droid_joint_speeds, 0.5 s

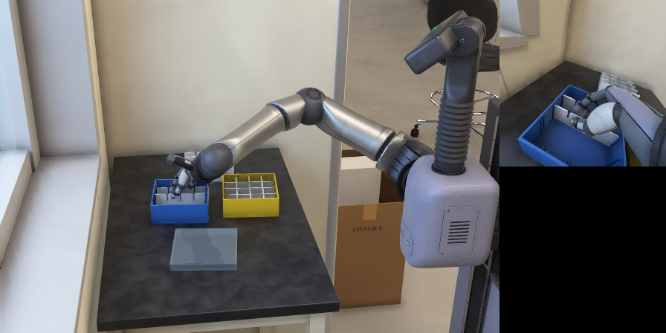R joints 118 34 59 85 -114 -92 152, 625 -228 48, 55 -7 -83, -7 -100 4, 8, tips 12 30 104, 20 50 105, 5 50 104, -8 36 48. Torso joints 617. Base. Camera 559 1257 845, -7 -89 -44, -100 8 0

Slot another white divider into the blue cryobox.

[0.26, 0.34, 0.03, 0.21, -0.02, -0.05, -0.26, 0.88, 0.000, -0.003, 0.002, 0.000, 0.000, 0.000, 0.001, -0.001, 0.002, 0.000, -0.003, 0.016, 0.003, 0.000, 0.000, 0.000]
